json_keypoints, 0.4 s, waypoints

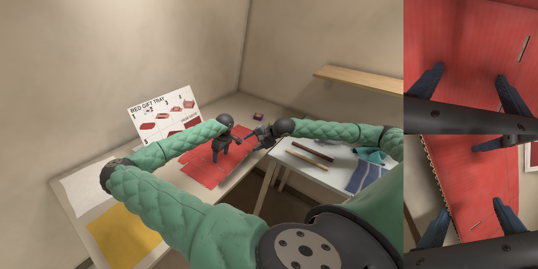R 668 -170 78, 57 28 -77, 69 34 63, 67. L 703 -14 15, 0 0 -100, -38 92 0, 80. Base. Camera 50 419 701, 73 -36 -58, -42 -91 3
{"right": {"points": [600.1, -202.6, 171.2, 638.3, -184.4, 50.8, 698.5, -154.6, 105.7]}, "left": {"points": [702.3, -14.3, 134.8, 683.7, 32.0, 14.8, 721.9, -60.3, 14.8]}, "base": [0.0, 0.0, 0.000]}

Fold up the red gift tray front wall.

{"right": {"points": [617.4, -194.4, 174.7, 657.1, -175.3, 55.1, 716.3, -146.2, 110.3]}, "left": {"points": [701.3, -14.4, 124.4, 682.6, 32.1, 4.5, 720.2, -60.6, 4.3]}, "base": [-0.2, 0.1, 0.000]}
